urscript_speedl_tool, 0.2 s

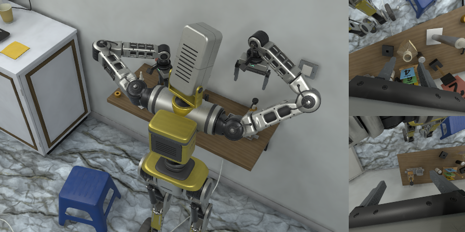R 332 1144 1266, 0 100 0, -90 0 44, 110. L -29 1439 1561, 0 100 0, -41 0 91, 54. Base. Camera 1660, 1 73 68, 100 -2 0

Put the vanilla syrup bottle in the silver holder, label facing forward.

speedl(in_tool([0.000, 0.000, 0.000, 0.00, 0.00, 0.00]), a=5) # right
rq_move(0) # right
speedl(in_tool([0.002, -0.003, 0.008, 0.00, 0.00, 0.00]), a=5) # left
rq_move(129) # left
set_base([0.000, 0.000, 0.00])
